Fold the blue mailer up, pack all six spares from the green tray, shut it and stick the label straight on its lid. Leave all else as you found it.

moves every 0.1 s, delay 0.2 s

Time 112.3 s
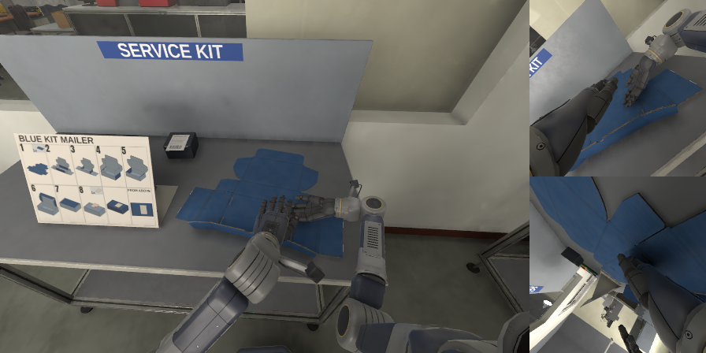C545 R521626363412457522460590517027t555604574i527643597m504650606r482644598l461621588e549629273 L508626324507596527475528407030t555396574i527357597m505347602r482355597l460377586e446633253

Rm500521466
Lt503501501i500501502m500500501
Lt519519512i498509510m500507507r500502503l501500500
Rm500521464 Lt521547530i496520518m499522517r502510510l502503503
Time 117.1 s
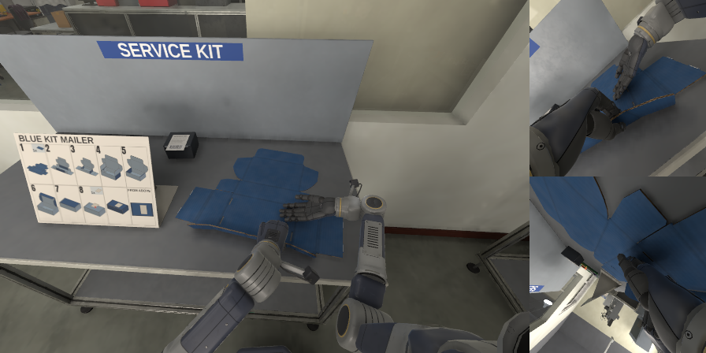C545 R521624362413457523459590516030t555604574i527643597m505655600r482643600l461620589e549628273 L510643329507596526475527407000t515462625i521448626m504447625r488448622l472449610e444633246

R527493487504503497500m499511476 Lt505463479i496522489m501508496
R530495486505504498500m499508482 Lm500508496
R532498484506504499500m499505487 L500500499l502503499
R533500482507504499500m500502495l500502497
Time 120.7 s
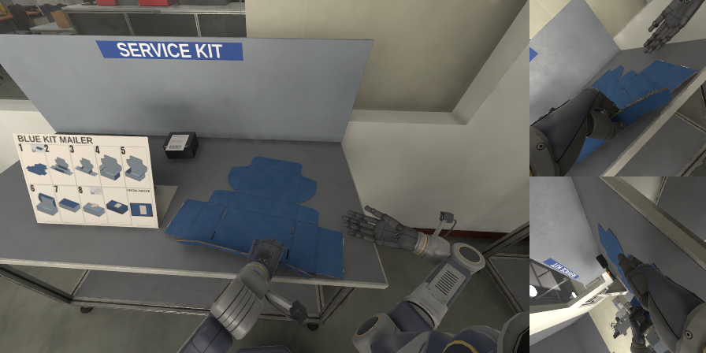C545 R570619338420446525466576555029t555604574i527643597m504654602r483643600l461620588e557630265 L505641312510596525464527411000t516460624i521448626m504449624r488450621l474451609e438632229

L495500485500503500500e497494481
L497500490500502500500e499495486
L498500495
hold
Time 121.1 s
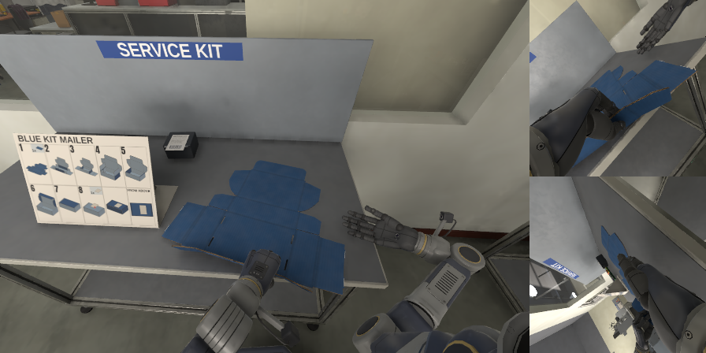C545 R570619338420446525466576555029t555604574i527643597m504654602r483643600l461620588e557630265 L503641305511596524460527412000t516460624i521448626m504449624r488450621l473451609e436629219

hold
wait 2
L499500499500501500500
hold
B499494500
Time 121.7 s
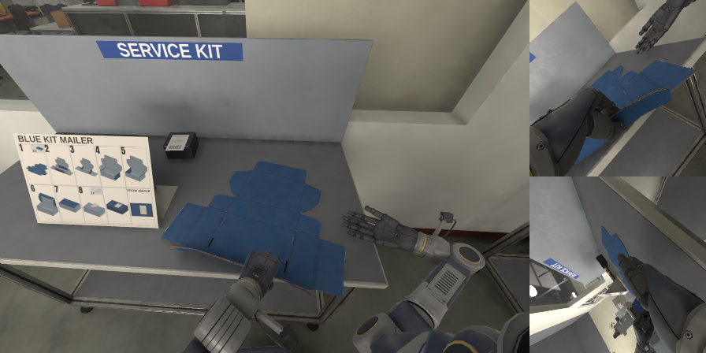C545 R570619338420446525466576555029t555604574i527643597m504654602r483643600l461620588e557630265 L503641305511596524459527413000t516460624i521448626m504449624r488450621l473451609e436629217

L500499498 B499482500
R502500499 B498470500
L506500499500500501500i497526486r500502499 B497459500
B496451500
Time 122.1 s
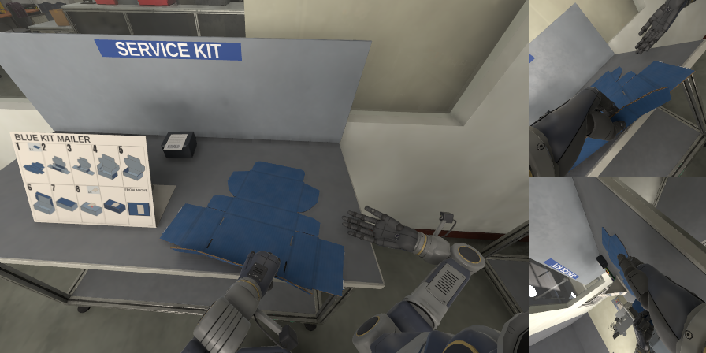C545 R571618338419447525466576555029t555604574i527643597m504654602r483643600l461620588e558630265 L504641305512596524459527413000t516460624i521448626m504449624r488450621l473451609e436628217

L502499499 B496445500
Lt502465481i497528485m501504498r500502499 B495442500
B495442500
B496445500
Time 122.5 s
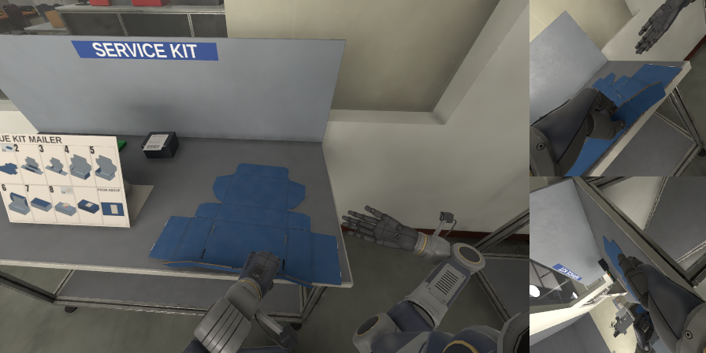C545 R571619339420446525466576555029t555604574i527643597m504654602r483643600l461620588e554630266 L503641305511596524459527413000t517459624i521446627m504450624r488452620l473451609e432629217

B496450499
B496458499
B497468500
Lt500466481i497530484m500502499 B499479500
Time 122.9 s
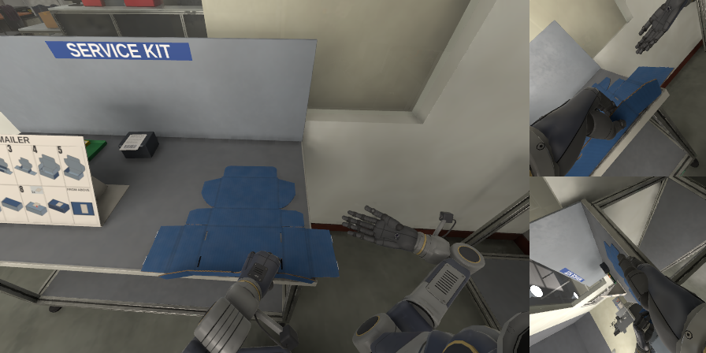C545 R570619339420446525466576555029t555604574i527643597m504654602r483643600l461620588e554630265 L502641305511596524459527413000t518459624i521445627m505450624r488454620l473451609e432629217

B500491500
hold
hold
L499500499500501500500t499467482i497531484
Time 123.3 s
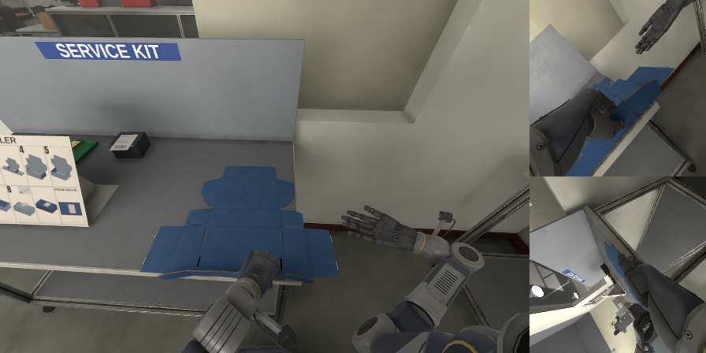C545 R569619339420446525466576555029t555604574i527643597m504654602r483643600l461620588e556630265 L502641305511596524459527413000t518459624i521445627m505450624r488454620l473451609e434628217

hold
hold
hold
hold
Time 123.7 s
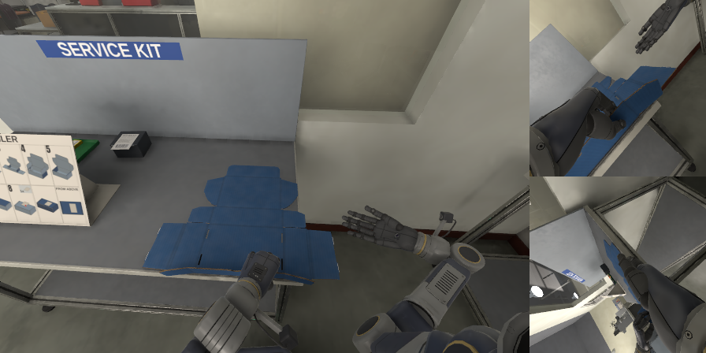C545 R571619339420446525466576555029t555604574i527643597m504654602r483643600l461620588e557630265 L503642305511596524459527413000t518459624i521445627m505449624r488454620l473451609e436629217

hold
L499500499500501500500
L499500500500502500500t498467481i497531483
L500499500500504500500
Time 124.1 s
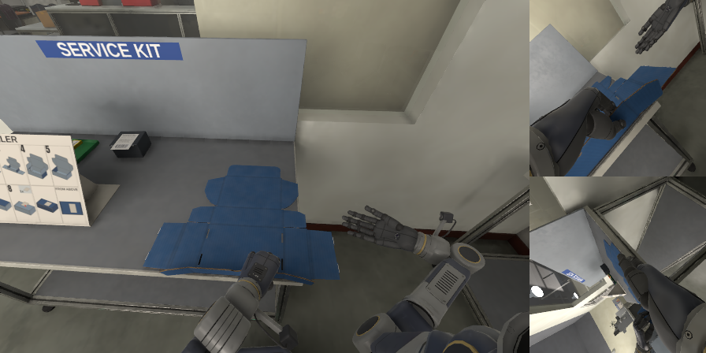C545 R571619339420446525466576555029t555604574i527643597m504654602r483643600l461620588e557630265 L503642305511596524459527413000t518459624i521445627m505449624r488454620l473451609e436629217

L500499500500505500500
L499499500500506500500
L499499500500506500500
L500500500500506500500
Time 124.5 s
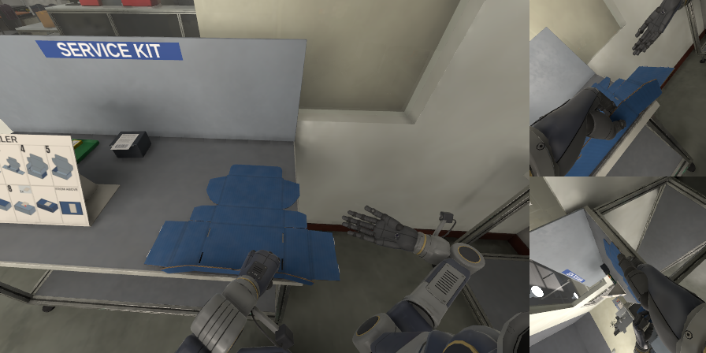C545 R570619339420446525466576555029t555604574i527643597m504654602r483643600l461620588e557630265 L503642305512596523454526415000t518459624i521445627m505450624r488454620l473451609e436629217

L500500500501506500500t497467482m500501500
L500500500500506500500
L500500500500506500500
L499499500500506500500
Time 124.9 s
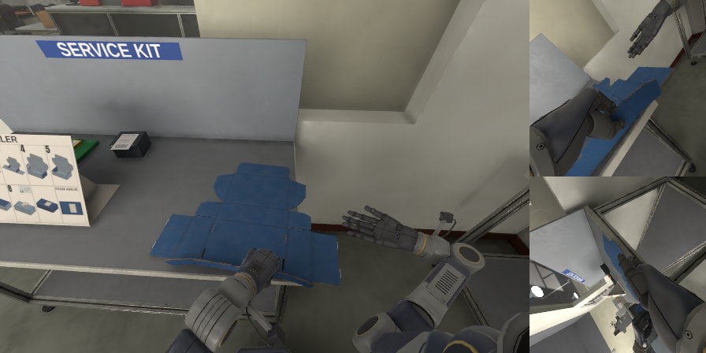C545 R570619339420446525466576555029t555604574i527643597m504654602r483643600l461620588e557630265 L503642306514596523447527419000t518459624i521445627m505449624r488454620l473451609e436629217

L499499500500506500500
L500499500500506500500
L500500500500506500500
L500500501500506500500t496468482i497532483
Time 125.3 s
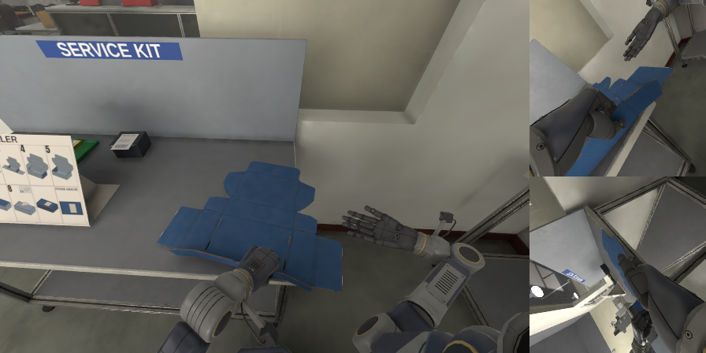C545 R571619339420446525466576555029t555604574i527643597m504654602r483643600l461620588e557630265 L503642306516596521441527424000t517459624i521445627m505449625r488454620l473451609e436629218

L500499501500505500500
L499499500500504500500
L499499499500503500500
hold
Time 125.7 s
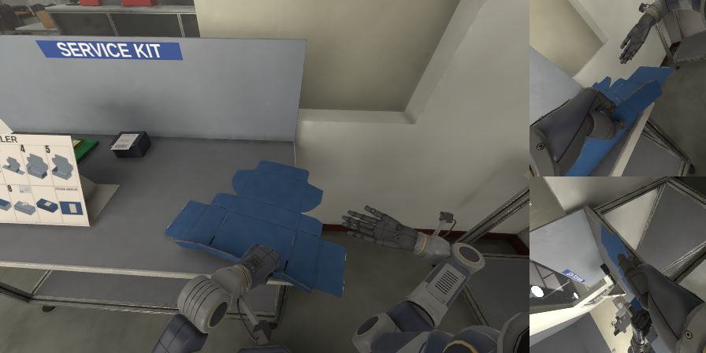C545 R571619339420446525466576555029t555604574i527643597m504654602r483643600l461620588e557630265 L503641307517596520435527429000t517459624i521445627m505449625r488454620l473451609e437629219

L500500499500501500500
L500500499
hold
hold
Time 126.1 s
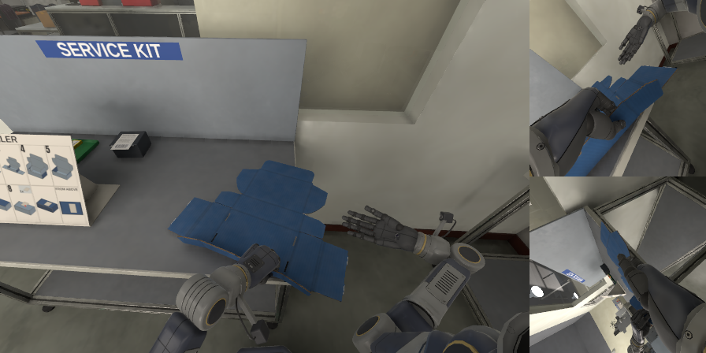C545 R571619339420446525466576555029t555604574i527643597m504654602r483643600l461620588e557630265 L503642307518596520434527430000t517459624i521445627m505449625r488454620l473451609e437630219

Lt495468482i497532482
hold
L499499498
L499499497
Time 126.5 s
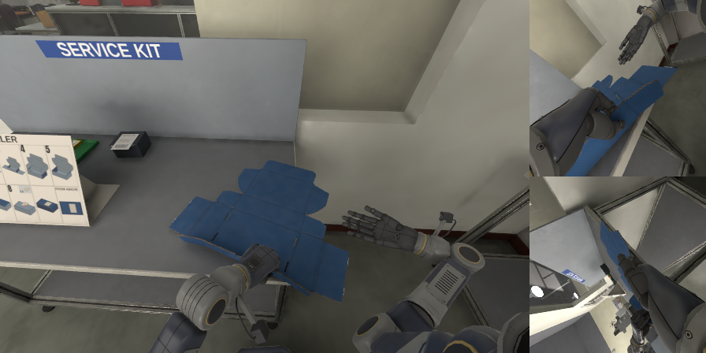C545 R570619339420446525466576555029t555604574i527643597m504654602r483643600l461620588e557630265 L503642307518596520434527430000t517459624i521446627m505449625r488453620l473451609e437630219

hold
hold
hold
R500505500498500503500 L500501499500498500500
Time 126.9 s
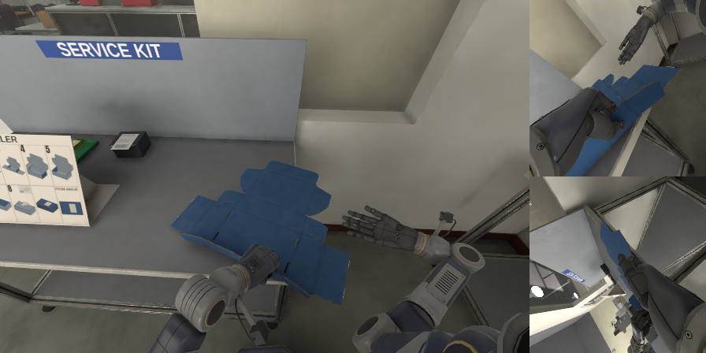C545 R571619339420446525466576555029t555604574i527643597m504654602r483643600l461620588e557630265 L503641306518596520434527430000t516459624i521446627m505449625r488453620l473451609e437629219

R500512501497500506500 L500502499500495500500
R501518503495500509500 L500503499499494501500
R501521504494500511500 L500503499499493501500t497476489i498525488r500502499
R502525504494500511500 L500503500498493501500t498491497i499509497m500501500r500501499
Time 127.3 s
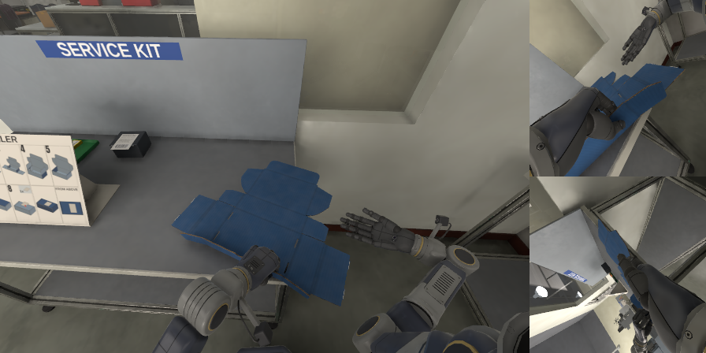C545 R571623339423442526461576553029t555604574i527643597m504654602r483643600l461620588e557630265 L503642306517596520438526426000t516459624i521446626m505448625r488452620l473451609e437629218

R501527503494500511500 L499503500498493501500t500501500i500499500m500499500r500500499l500499500
R499525504494499510500 L499503500498494502500t500502500i500497500m500498500r500499500l500497500
R497522506495499508500 L499504500497495502500t500499499i500499500m500500499r501501500l500499500
R491517507496499506500 L499503500497495502500t500499499i500498500m500499500r501500500l500499500
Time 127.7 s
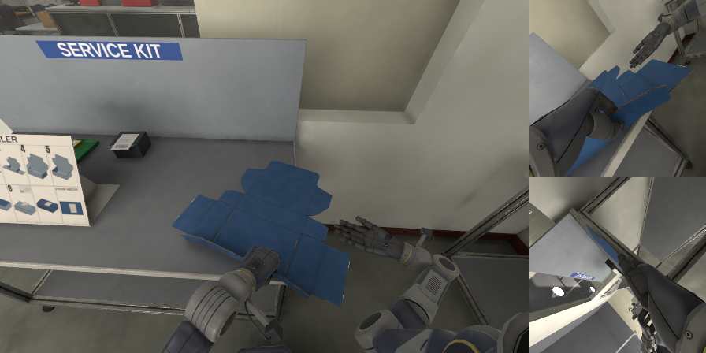C545 R572634342434432532448572546029t555604574i527643597m504654602r483643600l461620588e559630267 L503643307513597520446524419000t516461624i521446626m505447625r488451620l473451609e437629219

R485511508497498504500 L499502499497495502500t500502500i500496500m500496500r500497500l500496500
R480506510498497502500 L499502499496495502500t500513500i500484500m500487500r499480502l499483501
R477502512499498501500 L499503500495496502500t499507500i500496499m500495500r500491500l499493500
R475500512499498501500 L499503500494496503500t499511500i500492499m500490500r500487500l500488500
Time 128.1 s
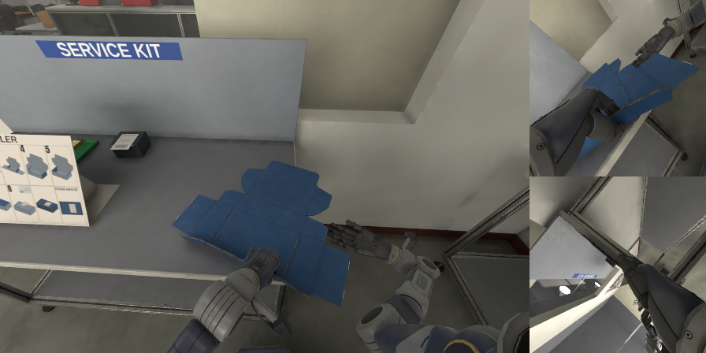C545 R568640345439428534440569540029t555604574i527643597m504654602r483643600l461620588e560629269 L502644306509598516451518415005t516464624i521442626m505444625r488448621l473447609e437630222

R475500511499497502500 L499504500493496504500t499503500i500499499m499496500r500497499
R477500510499497502500 L500505500493497504500t500510500i500490500m499488500r500489500l500488500
R480500509499498501500 L500505500493498503500t500503500i500497500m500496500r500497500l500495500
R483500506 L499504500494498502500t500510500i500491500m500490500r500490500l500489500
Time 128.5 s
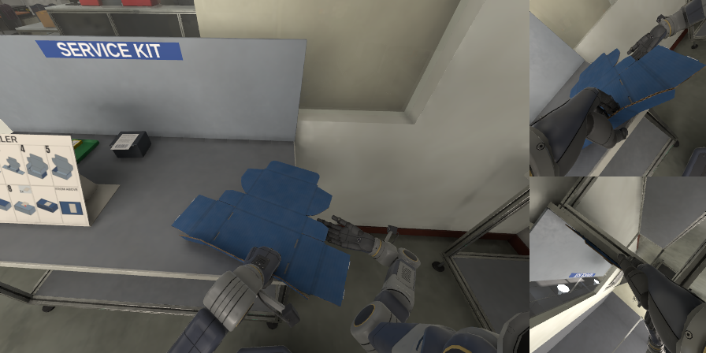C545 R557641351440427532437568537029t555604574i527643597m504654602r483643600l461620588e557629270 L502646306503600507456507410026t515474624i521433625m504434625r488433621l472433609e439632229

R487500504499499500500 L499503500496498502500t500516500i500485500m500485500r500486500l500483500
R493500502 Lt500523500i500478500m500478500r500482501l500481498
Lt501522500i500475499m500476500r500480501l500481495
L500500499500500500500t500520498i500482499m500479500r500480500l501486495
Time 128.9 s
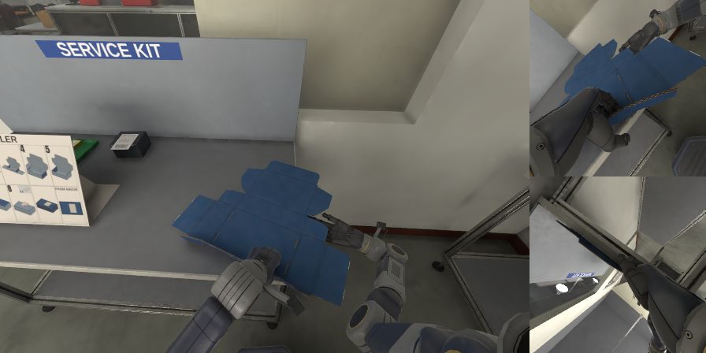C545 R551641354440427532436568535029t555604574i527643597m504654602r483643600l461620588e555629271 L502648306499600499459499409055t515489624i521419626m504418625r488419621l472415610e441633235

Ll500490495
Lt500506499i500495499r500491499l500494497
hold
hold
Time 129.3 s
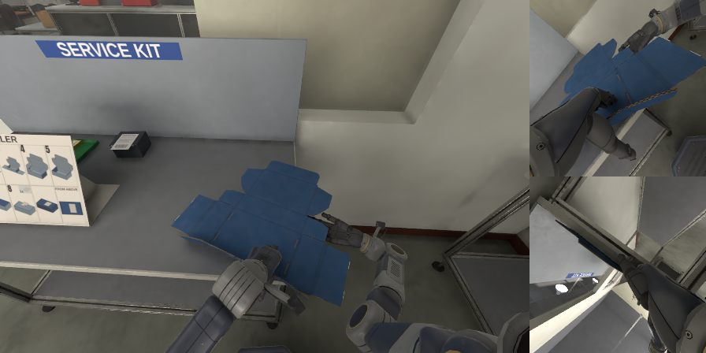C545 R551641354440427532436568535029t555604574i527643597m504654602r483643600l461620588e555629271 L502648306499600499459498409096t515512623i521396625m504394625r488396622l473400604e441633236

L499502499
L499505499
L499506499
L499507499
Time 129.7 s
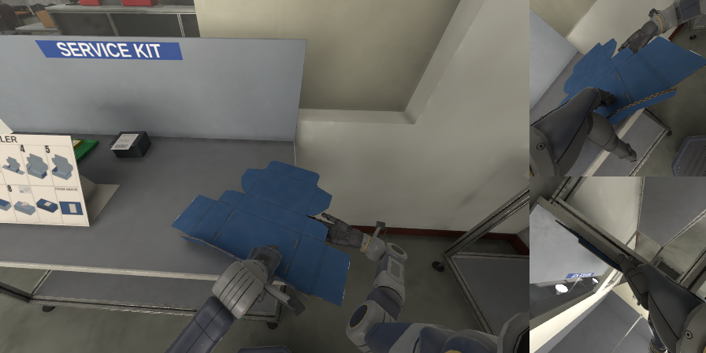C545 R551641354440427532436568535029t555604574i527643597m504654602r483643600l461620588e555629271 L502649306499600499459498409096t515512623i521394624m504394625r488394622l472396603e441633236

L499508499
L499509499
L499510498
L499510498
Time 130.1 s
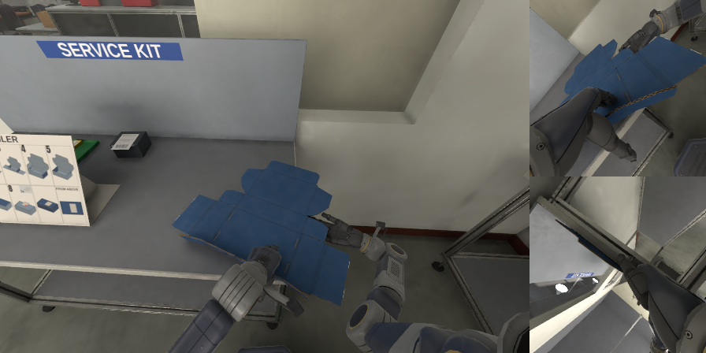C545 R551641354440427532436568535029t555604574i527643597m504654602r483643600l461620588e555629271 L502650307500600501459501409096t515512623i521394624m504394625r488394622l472396603e440633234

L499511498
Lm500498502
L499511498
hold
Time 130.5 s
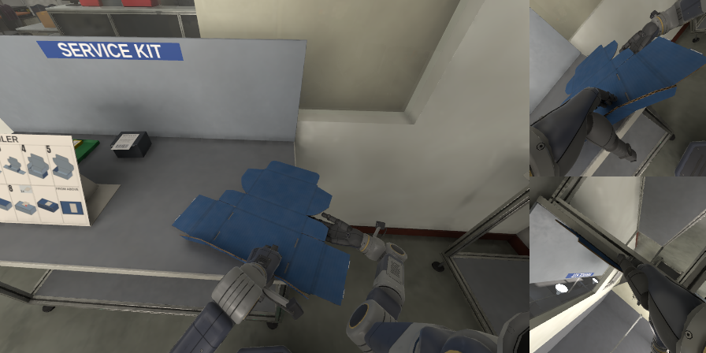C545 R551641355440427532436568535029t555604574i527643597m504654602r483643600l461620588e555629272 L502650307501600503459503409096t515512623i521394624m504395624r488394622l472396603e440633233

Lm500497502
L499512499
hold
Lm500496502
hold
R500497500500500501500 Lm500495501
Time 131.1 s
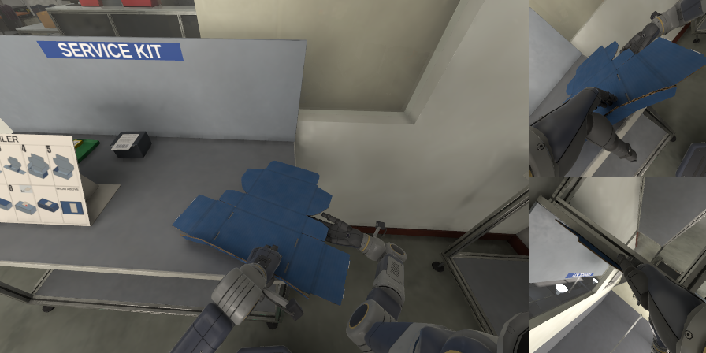C545 R551641355440427532436568535029t555604574i527643597m504654602r483643600l461620588e555629272 L502650308501600504459504409096t515512623i521394624m504395625r488394622l472396603e440633233

R500493500
R500489501 Lm500494501
R499486502
R498485500503500499500
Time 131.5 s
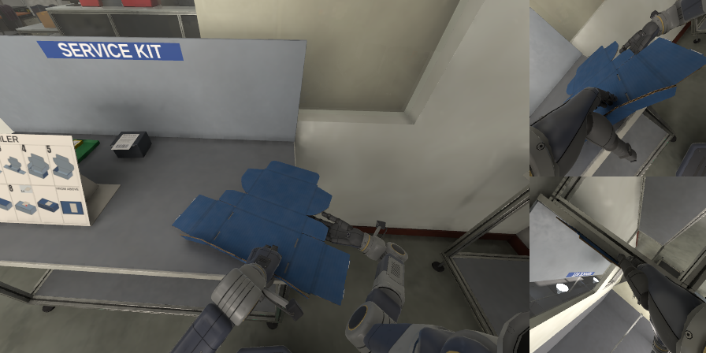C545 R551639354440426532435568535029t555604574i527643597m504654602r483643600l461620588e555629271 L502650308501600504459504409096t515512623i521394624m504395626r488394622l472396603e440633232

R498486498506500498500l499502496 Lm500493500
R498488496509499498500
R497489495512498498500r500501498l499502497
R497490495513497497500r500501498l499501497 Lm500493500
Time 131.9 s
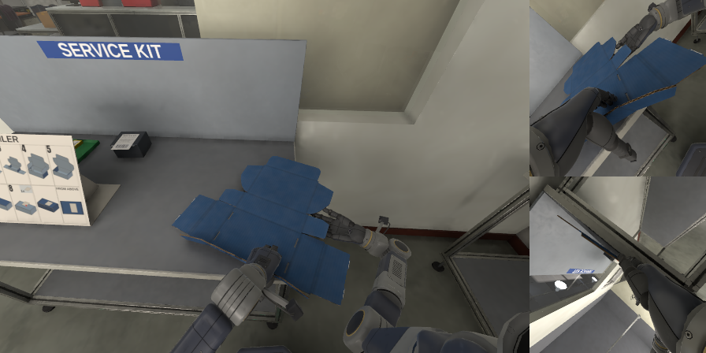C545 R550633353438426528437567539029t555604574i527643597m504654602r483644599l461622587e553630269 L502650308501600504459504409096t515512623i521394624m504395626r488394622l472396603e440633232

R497492495512496497500t501500501r500501498l499501497
R497493495512495497500l499501497 Lm500492500
R496493495512494497500r499501498l499501497
R496493495512494497500t501499501r499500498l499501497
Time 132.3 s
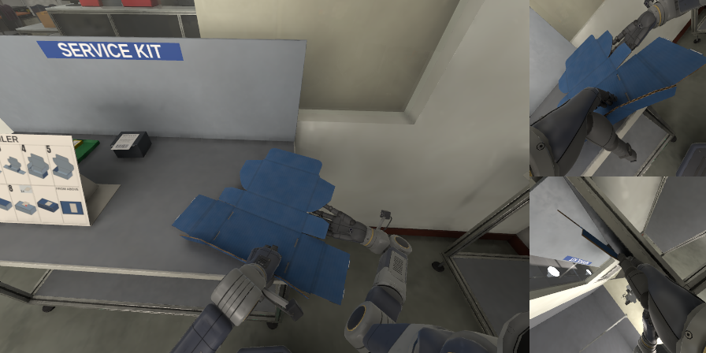C545 R549630350433426511439563548029t556604574i527643597m504654602r483645598l460623586e554629271 L502650308501600504459504409096t515512623i521394624m504395625r488394622l472396603e440633232

R496493495511494497500r499500498l499501496
R496494495511493496500t501499501r499496502l500502495e509496508 Lm500491500
R497494496511492496500m500500499r499497500e516496506
R497495496510492497500r499499499l500501497e522495503
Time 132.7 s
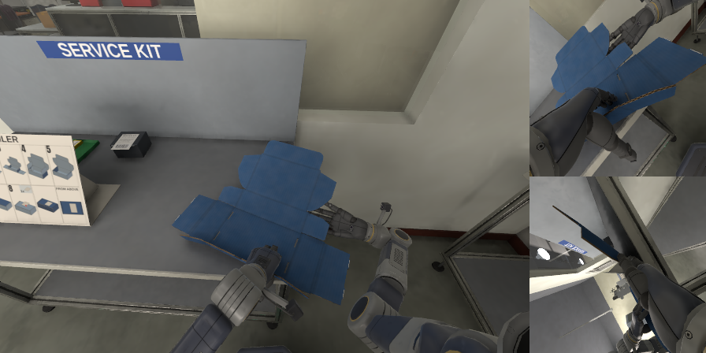C545 R547627347429430492438558553030t556604574i527644596m504654602r483646597l459624584e556628275 L502650308501600504459504409096t515512623i521394624m504395625r488394622l472396603e440633232

R497495495510491497500m500499500l500498503e523494502 Lm500491499
R497496495510491496500m500499502e522494503
R497496495510492496500m500500501r500499501e521494503
R497496494510493496500i500498502m499499502l501499502e518494502 L499512499
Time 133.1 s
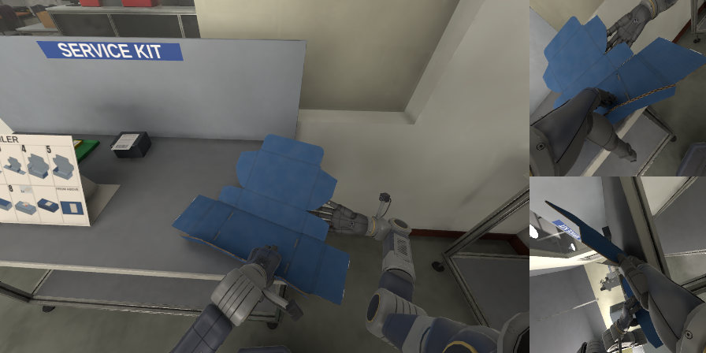C545 R546626344426438473435553554030t556604574i527644596m505654600r482645595l460624582e565625277 L502650308501600504459504409096t515512623i521394624m504394625r488394622l472396603e440632232

R496496492510493495500t500500501r500499502e515494501
R495496492511493495500r501499503l501499503e513494501
R495496492511493495500r501500502l500499502e512495502
R495497492510493495500t501499500i499498502l500500501e510496502 Lm501493501
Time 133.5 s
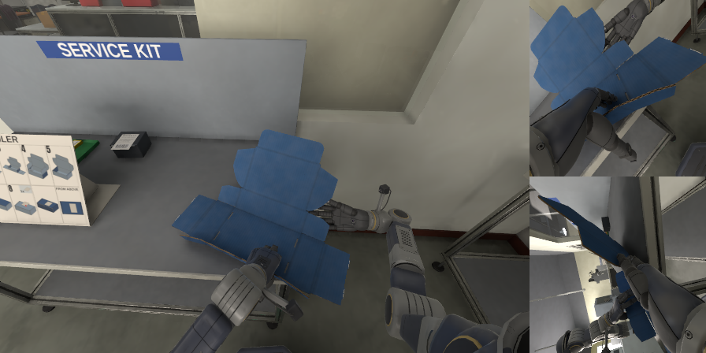C545 R545625341425449457434550556031t556604575i528644596m505655601r482645595l460623584e573623277 L502650307501600504459504409096t515512623i521394624m504392624r488394622l472396603e440633232

R495497493509494496500t501500500r500501500l500500499e507496501 Lm501494501
R495498494507495497500i499498503r500500501e505497501 L499512498m501495501
R496498495505495498500t499500500i499497503r500499502l500501498e504498501 Lm500496501
R497498496503497499500t499500500i499498503r500499501l500501498e502499501 Lm500497501
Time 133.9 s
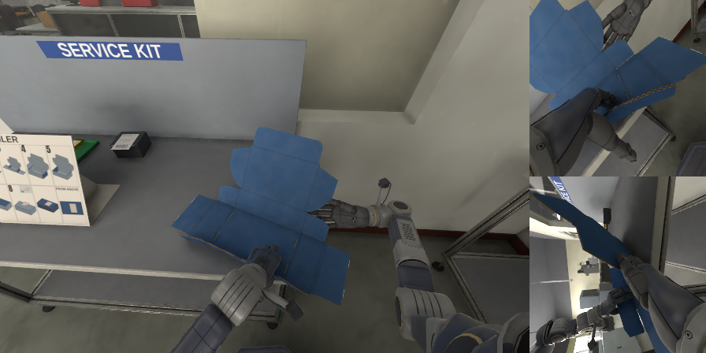C545 R544624337426462445433546558031t556603575i527644596m505655601r482646596l460622586e578621277 L502650307501600504459504409096t515512623i521394624m504390625r488394622l472396603e440633232

R497499498501498500500i499498503 Lm500498501
Rl499502497 Lm500499501
Ri499498502m499497503r500499501l499502498 Lm500500502
Ri499496504
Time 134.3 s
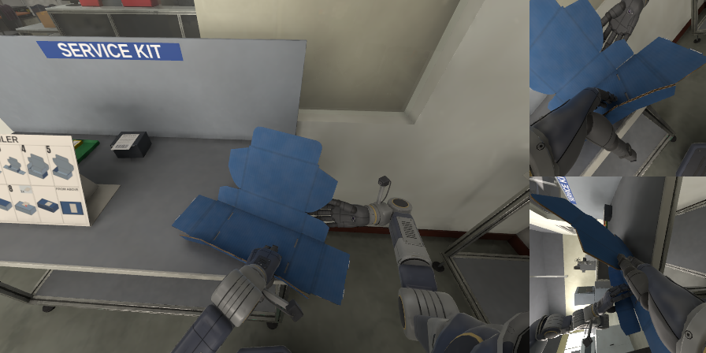C545 R544624336426466441433545559031t555604575i527644596m504655601r482646597l461621588e579620277 L502651307501600504459504409096t515512623i521394624m504390625r488394622l472396603e439632232

Ri500497503l499502497 Lm500501502
Ri500498502m500497503r500499501l500502497 Lm500502502
Rl500501499
Rr500499501l500499501 Lm500503502
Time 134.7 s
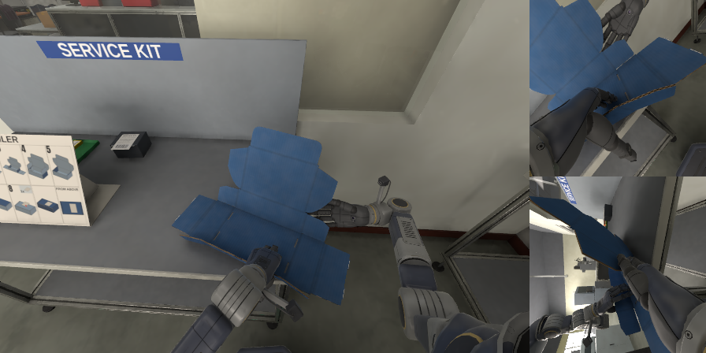C545 R544624336426466441433545558030t555603575i526643597m504654601r482645597l460623585e579620277 L502650307501600504459504409096t515512623i521394624m504390625r488394622l472396603e440632232

R498499497501499499500
R498499496504498498500m500497503l500499501 Lm500504502
R498500494506497497500
R497500492508496497500m500497504 Lm500504502
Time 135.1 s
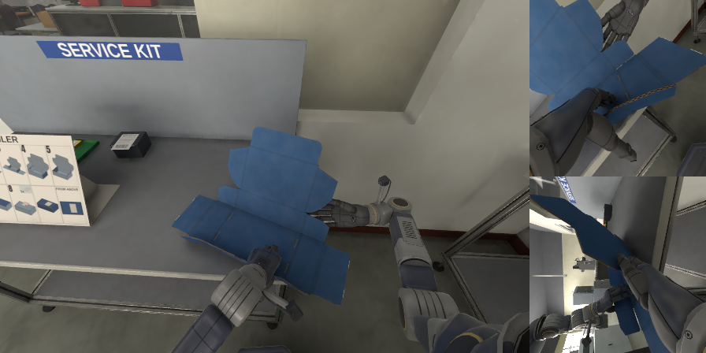C545 R544624336426469440433545559030t555603575i527643597m504654601r482645597l460622586e579620277 L502650307501600504459504409096t515512623i521394624m504391625r488394622l472396603e439632231

R497500491509495496500 Lm500505502
R496500490510494495500m499496504r500501500e505500498
R495500490510494495500m499496504e505500497 Lm500505502
R495500489510495495500e505499496 L498512497m500505502
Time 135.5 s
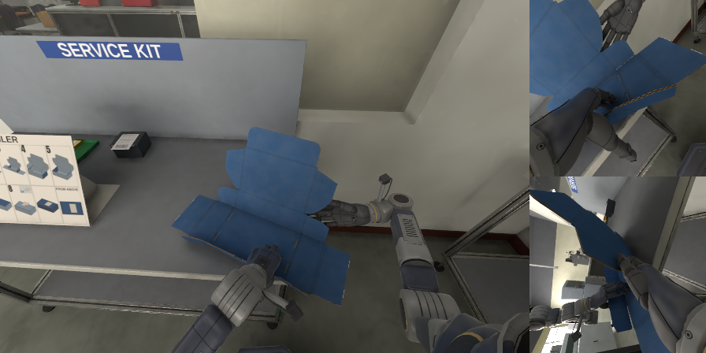C545 R543624333428481433432541561030t555603575i527644596m505654601r482644598l460623585e580620276 L502650308501600504459504409096t515512623i521394624m504392625r488394622l472396603e439632231

R495500489510495495500e507498495 Lm500506502
R495501489510495495500m498496505r500499500e509498495
R495502490510495495500e509498495 L498513496m500506502
R495503491510495495500e509498494
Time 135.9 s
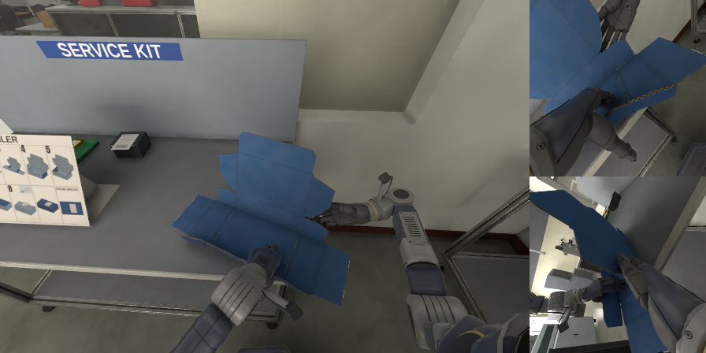C545 R542625328432498427431536563030t555603575i527643597m505654601r482645597l460623585e583620274 L502650308501600504459504409096t515512623i521394624m504392625r488394622l472396603e440632232

R495503490510496494500e509498493 Lm500507503
R495504490510496494500r500502497e509498491
R494505490510497494500i499500500r500502496e509497491 Lm500508503
R494505490510497494500m498497503r500503496e506500491
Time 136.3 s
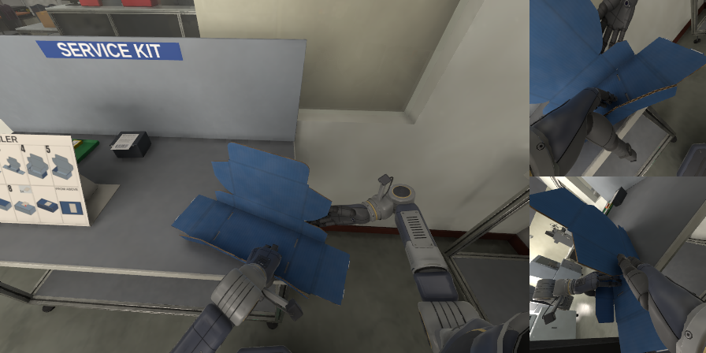C545 R540627325437516424430531565029t555603575i527642598m505653602r483643600l460623585e587619271 L502650308501600504459504409096t515512623i521394624m504392624r488394622l472396603e439633232

R495506490510496494500r499503495e502502491
R495507490510496494500i500501500r499503495 Lm500509504
R495507491510497493500i500501499m497497503r499503495
R495507491510497493500r499500499 Lm499510504
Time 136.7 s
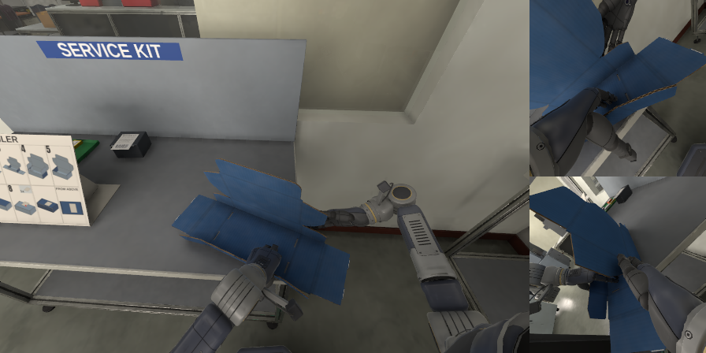C545 R539630321442534426430525567029t555603575i526643598m505653602r483643600l460623585e589619267 L502650308501600504459505409096t515512623i521394624m504392624r488394622l472396603e439633232

R496508492509497493500r499503496
R496509492509497492500r500502497
R496509492509497493500 Lm500511503
R496508493508497494500i501500500m497496504r500502497
